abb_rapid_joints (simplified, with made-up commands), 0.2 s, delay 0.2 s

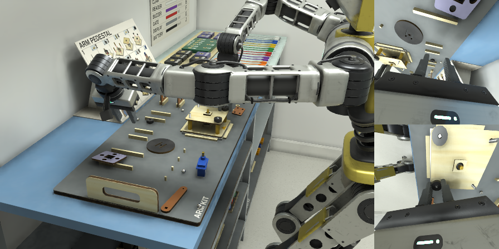R joints 109 18 -113 105 -76 70 -27, 386 -30 77, 0 0 -100, 95 31 0, 22. L joints 90 28 -94 37 -55 83 -82, 613 213 107, 2 -53 -85, 100 4 0, 37. Torso joints 361. Base. Camera 97 1110 588, 31 -84 -44, -94 -35 1
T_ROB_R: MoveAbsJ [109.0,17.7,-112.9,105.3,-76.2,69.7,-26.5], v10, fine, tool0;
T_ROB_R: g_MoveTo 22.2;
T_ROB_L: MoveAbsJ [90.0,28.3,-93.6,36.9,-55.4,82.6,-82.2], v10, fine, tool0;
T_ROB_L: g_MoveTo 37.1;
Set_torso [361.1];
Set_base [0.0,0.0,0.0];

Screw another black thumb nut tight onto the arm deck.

T_ROB_R: MoveAbsJ [112.6,16.1,-117.1,105.2,-72.6,65.9,27.4], v100, fine, tool0;
T_ROB_R: g_MoveTo 12.3;
T_ROB_L: MoveAbsJ [89.9,28.3,-93.6,36.8,-55.4,82.6,-82.2], v10, fine, tool0;
Set_base [-0.1,0.0,0.0];
